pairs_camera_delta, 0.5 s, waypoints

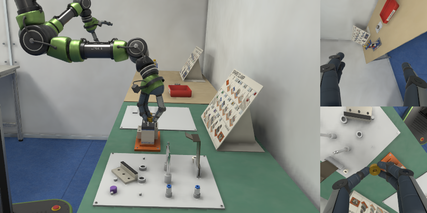R -30 38 1028, -3 96 28, -76 -21 62, 15, tips 0 -16 145, 12 17 146, -12 16 146. L -337 -439 1783, 53 31 79, -35 93 -13, 126, tips 0 75 145, 12 -74 147, -12 -74 147. Base. Camera 1282, 4 -96 -28

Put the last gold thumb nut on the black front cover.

R: position x=-12 y=-6 z=+82 rotation rx=+0.6 ry=-22.5 rz=-6.4 grip=-15 thumb thumb_x=+0 thumb_y=+18 thumb_z=-8 index index_x=+0 index_y=-17 index_z=-7 middle middle_x=+0 middle_y=-16 middle_z=-6 | L: position x=+0 y=+0 z=+0 | base forward=+0 left=+0 turn_left=+0.0
